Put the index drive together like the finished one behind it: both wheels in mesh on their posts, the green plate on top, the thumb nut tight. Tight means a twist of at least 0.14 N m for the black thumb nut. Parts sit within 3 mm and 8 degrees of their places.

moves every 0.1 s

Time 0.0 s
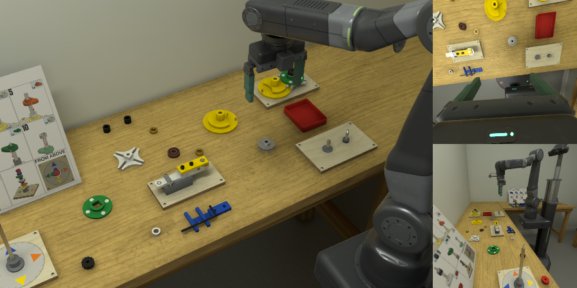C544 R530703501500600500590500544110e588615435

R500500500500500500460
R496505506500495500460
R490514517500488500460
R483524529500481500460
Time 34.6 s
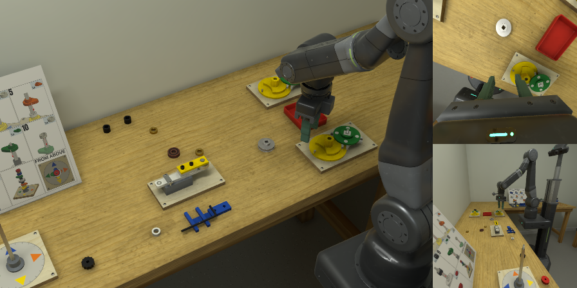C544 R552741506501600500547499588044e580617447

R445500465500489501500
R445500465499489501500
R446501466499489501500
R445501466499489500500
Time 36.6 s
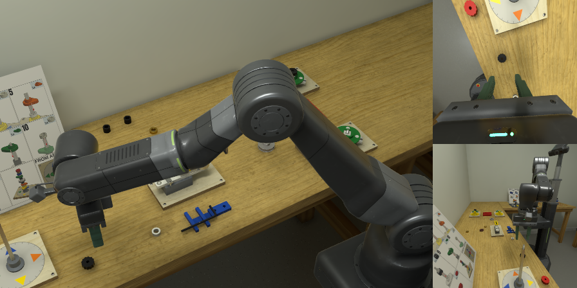C544 R433746434500600501467500594044e517648424

R483529489499494501500
R493524496500496501500
R499516499500497501500
R501509500
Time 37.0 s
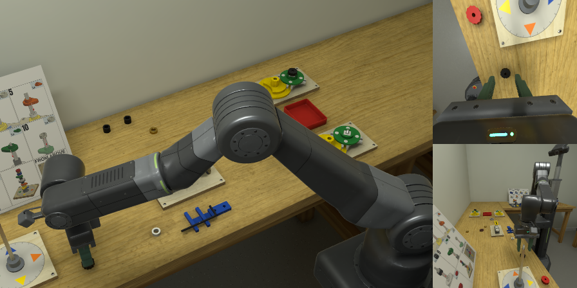C544 R428756431500600500460500592044e510655423

hold
hold
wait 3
R502499501
hold
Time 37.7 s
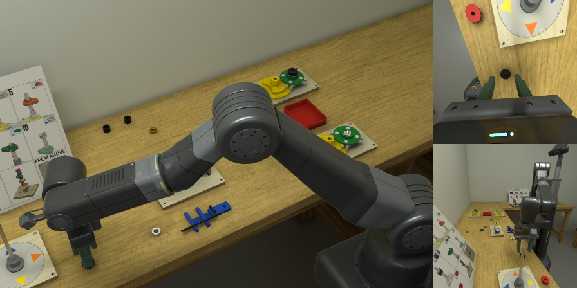C544 R428757431500600500460500592044e510655423

hold
hold
R501504500
R501509501
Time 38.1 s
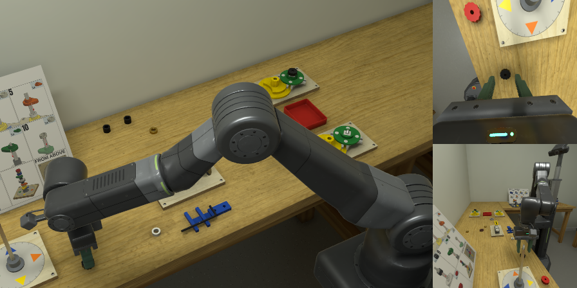C544 R428759431500600500460500592044e510655423

R501513501
R501514501
R501513500
R501510500
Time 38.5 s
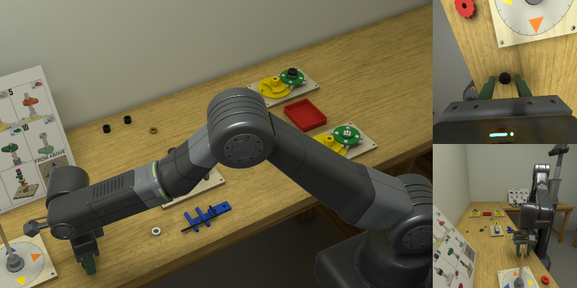C544 R428765432500600500460500592044e508658423

R501505500
hold
hold
R501500500500500500460
R501500500500500500460
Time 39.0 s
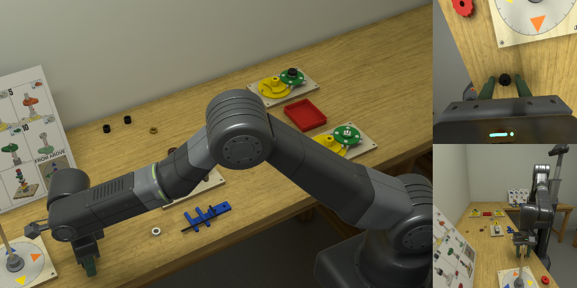C544 R428766432500600500460500592044e507659423

R501499500500500500460
hold
hold
R501499500500500500474
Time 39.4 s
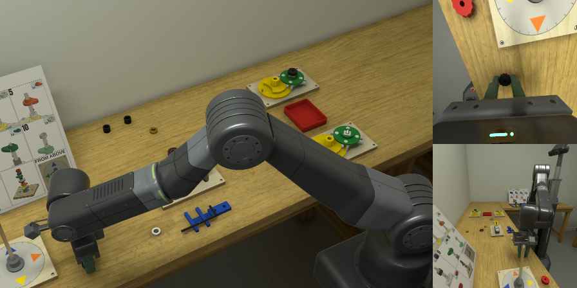C544 R428766432500600500460500592026e507659423

hold
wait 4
R501483500
R503466501500499500500
R510452506500495500500
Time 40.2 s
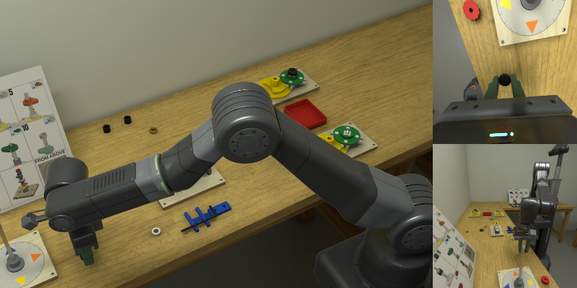C544 R429756432500600500458500591026e510655423

R520448512500491500500
R535458521500489500500
R548475528500488500500
R554488532500488500500
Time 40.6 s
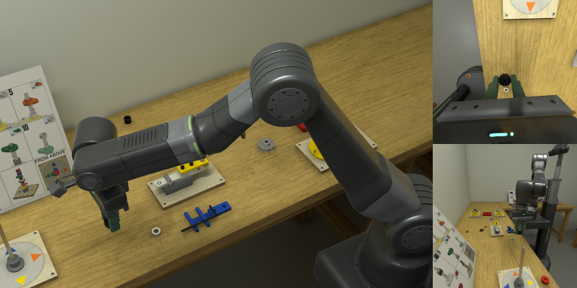C544 R446741442499600500444500583026e525640428

R555496533500489499500
R556500533501489499500
R556500534501488499500
R556499534500488500500
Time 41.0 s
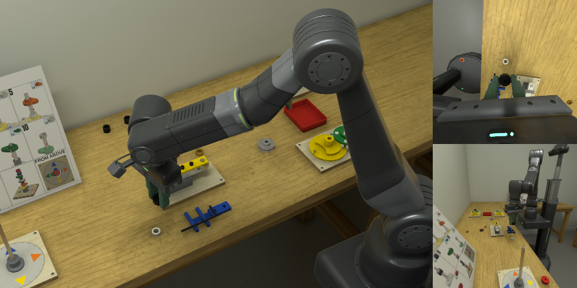C544 R470741457500600500430500571026e541629434

R556499534500488500500
R556499534501488499500
R556499533501488499500
R555500533500489500500
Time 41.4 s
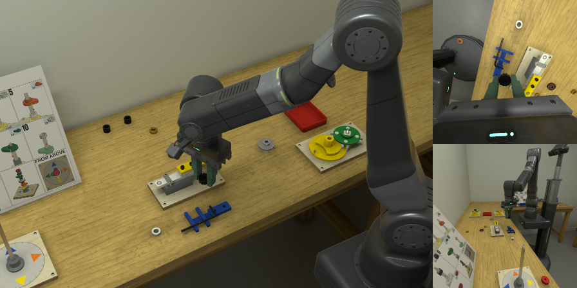C544 R495740471500600500418500557026e556622439

R556500534500489500500
R556499534501488499500
R556499534501488499500
R555499534501488499500
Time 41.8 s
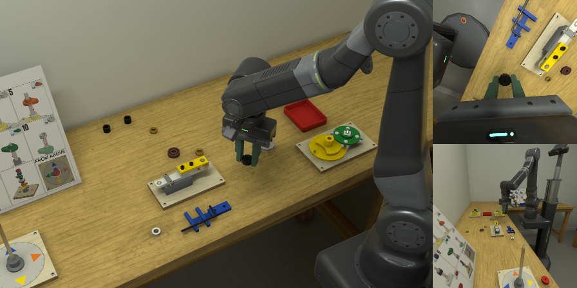C544 R519740486499600500409500542026e569619442

R555500535501489499500
R555500535500489500500
R555499534500488500500
R556499534501488499500
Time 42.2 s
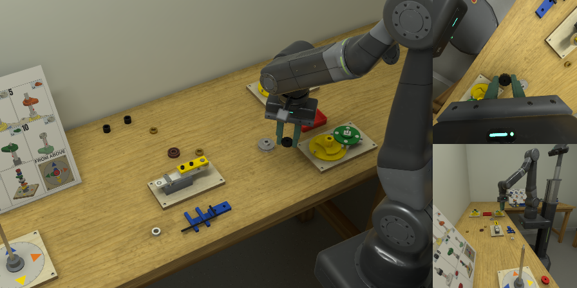C544 R543740500499600499403499525026e578617444

R555499535501488499500
R555500535501488499500
R555501535501489499500
R553503534501489499500
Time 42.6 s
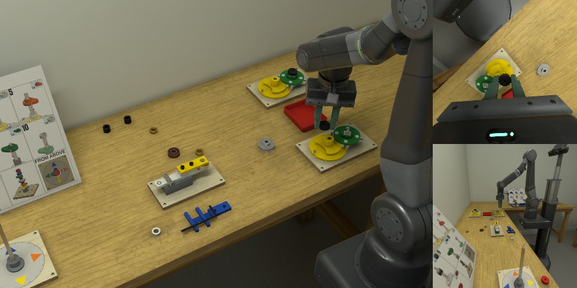C544 R568741515499600500400499507026e583617449

R549506531501489499500
R539513525501491499500
R528518518501493499500
R515518510500495499500
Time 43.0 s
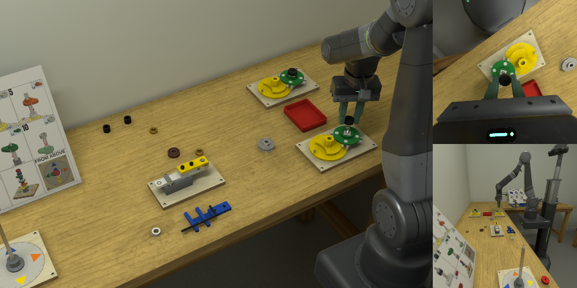C544 R583747524499600500400499494026e585620460

R505515504500497499500
R501509501
hold
hold
hold
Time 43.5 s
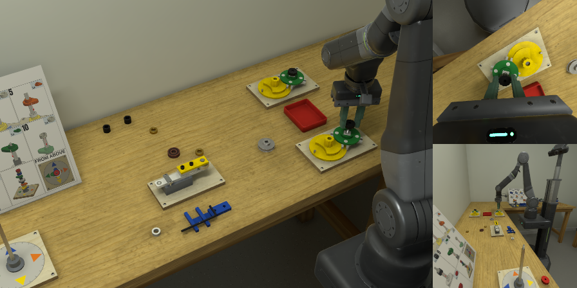C544 R584750525500600500400500493026e584621465

hold
hold
R499500499
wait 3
R500502500500499500500
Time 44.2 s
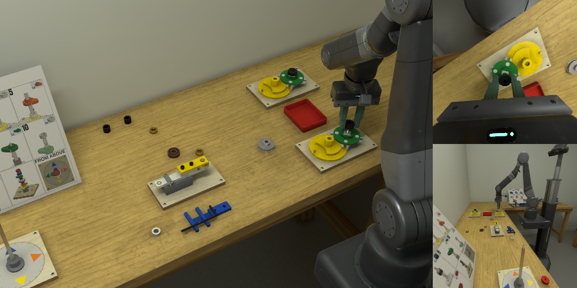C544 R583750525500600500400500493026e584621465

R500504500
R500504499500499500500
R500504499
R500504499
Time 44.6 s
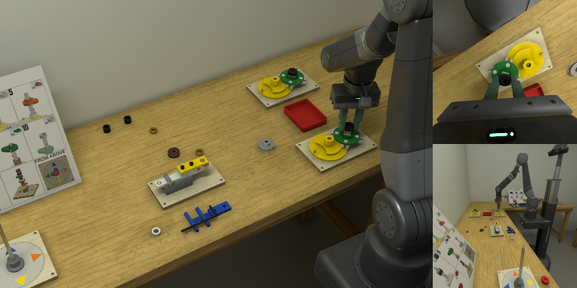C544 R583753525500600500400500491026e583622466

R500504500
R500504500
R500503499
hold
